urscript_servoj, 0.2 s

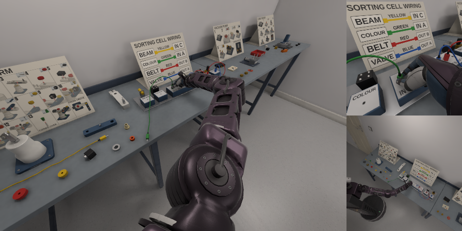R joints 106 100 -129 54 144 -18 10, 346 -736 62, 71 15 -69, 23 -97 3, 1, tips 17 29 104, 14 48 106, 5 37 53, -9 36 47, -19 35 43. Torso joints 572. Base. Head -68 44. Camera 78 -76 497, 27 -67 -69, -93 -38 0
servoj([1.8555, 1.7431, -2.2514, 0.9361, 2.5199, -0.3057, 0.1763])
rq_move(253)
set_thumb([0.017, 0.029, 0.104])
set_index([0.014, 0.048, 0.106])
set_middle([0.005, 0.037, 0.053])
set_ring([-0.009, 0.036, 0.047])
set_little([-0.019, 0.035, 0.043])
set_torso([0.572])
set_base([0.000, 0.000, 0.0000])
set_head([-1.1861, 0.7684])

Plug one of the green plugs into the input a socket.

servoj([1.8154, 1.7396, -2.2174, 0.9415, 2.4906, -0.3117, 0.2098])
rq_move(255)
set_thumb([0.017, 0.056, 0.090])
set_index([0.020, 0.019, 0.090])
set_little([-0.018, 0.035, 0.043])
set_base([0.000, 0.000, 0.0002])
